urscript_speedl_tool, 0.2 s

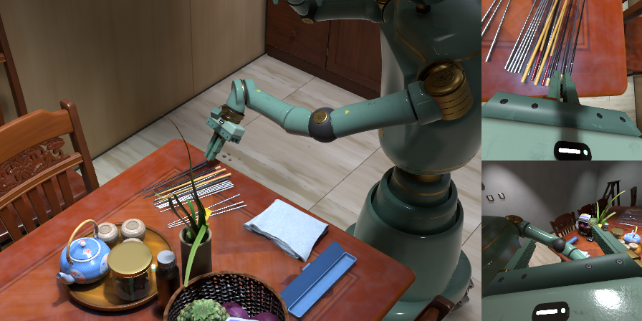R 161 849 1700, 14 7 -99, -98 -11 -15, 110. L -76 1276 1565, -46 81 -36, -61 1 80, 7. Camera 1317, 1 64 77, 100 -1 0

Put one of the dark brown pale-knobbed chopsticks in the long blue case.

speedl(in_tool([0.000, 0.000, 0.000, 0.00, 0.00, 0.00]), a=5) # right
rq_move(0) # right
speedl(in_tool([0.011, 0.000, -0.028, 0.00, 0.00, 0.00]), a=5) # left
rq_move(255) # left
